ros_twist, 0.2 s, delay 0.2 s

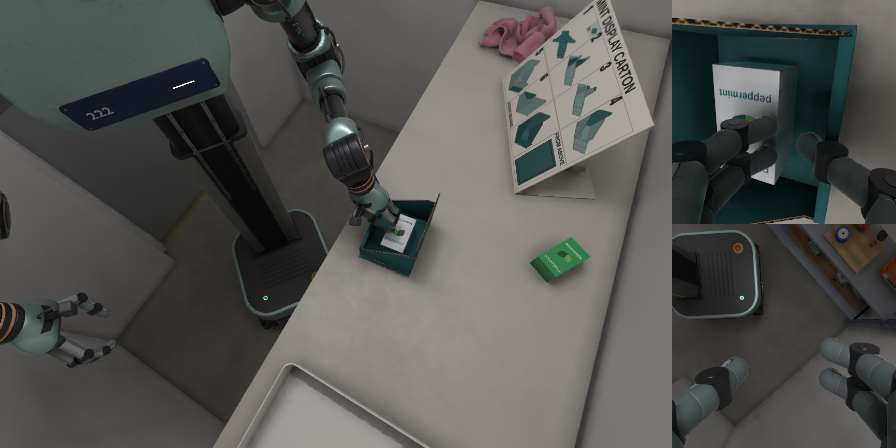R 359 -270 182, 0 24 -97, 100 0 0, 49, tips 0 -34 145, 12 33 146, -12 32 146. L 317 336 64, 25 24 -94, -69 -64 -35, 13, tips 0 18 145, 12 -13 147, -12 -12 147. Base. Camera 639 165 796, -45 8 -89, 36 93 -10

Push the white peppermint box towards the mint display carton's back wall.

right_twist: {linear: {x: 0.002, y: 0.002, z: 0.000}, angular: {x: 0.00, y: 0.00, z: 0.00}}
right_gripper: {position: 0.050}
right_thumb: {thumb_x: 0.000, thumb_y: 0.000, thumb_z: 0.000}
right_index: {index_x: 0.000, index_y: 0.000, index_z: 0.000}
right_middle: {middle_x: 0.000, middle_y: 0.000, middle_z: 0.000}
left_twist: {linear: {x: -0.012, y: -0.006, z: -0.029}, angular: {x: -0.44, y: 0.49, z: -0.01}}
left_gripper: {position: 0.000}
left_thumb: {thumb_x: 0.000, thumb_y: -0.015, thumb_z: 0.004}
left_index: {index_x: 0.000, index_y: 0.017, index_z: 0.002}
left_middle: {middle_x: 0.000, middle_y: 0.006, middle_z: 0.001}
cmd_vel: {linear: {x: 0.000, y: 0.000}, angular: {z: 0.00}}
